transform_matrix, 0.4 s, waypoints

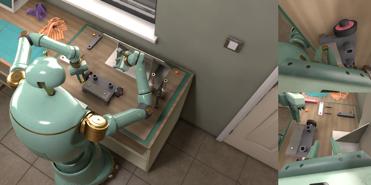R 529 -46 990, -4 72 -70, 95 25 21, 38. L 356 100 909, -19 -27 -94, 83 -56 -1, 17. Base. Camera -167 -631 2248, 41 25 -88, 52 -85 0
right matrix: -0.324 0.945 -0.037 0.529 0.651 0.251 0.716 -0.046 0.686 0.208 -0.697 0.990; gripper: 0.038
left matrix: 0.530 0.826 -0.193 0.356 0.779 -0.564 -0.274 0.100 -0.335 -0.005 -0.942 0.909; gripper: 0.017
base: 0.000 0.000 0.000

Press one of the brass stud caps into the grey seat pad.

right matrix: -0.324 0.945 -0.037 0.529 0.651 0.251 0.717 -0.046 0.687 0.208 -0.696 0.990
left matrix: 0.599 0.772 -0.214 0.361 0.725 -0.636 -0.266 0.059 -0.341 0.004 -0.940 0.907; gripper: 0.000
